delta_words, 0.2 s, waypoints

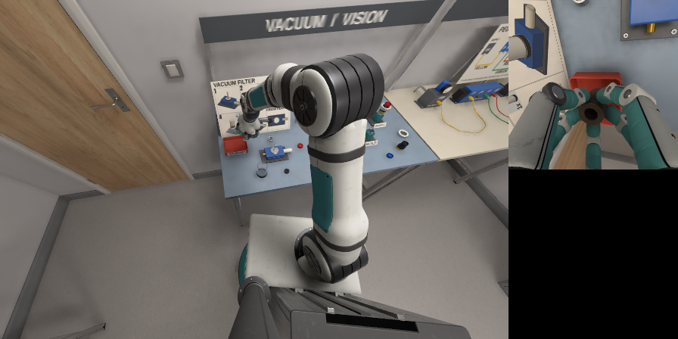R -33 652 585, -10 96 25, -76 9 -65, 25, tips 0 -20 147, 19 -6 147, 13 17 147, -12 17 146, -19 -6 146. Camera 785, 0 87 50, 100 0 0

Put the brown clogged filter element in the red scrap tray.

R left 35 down 20 away 11 tipnear 1 cw 4 tipleft 2 close 15t500511495i486504492m490487492r507490494l514504493
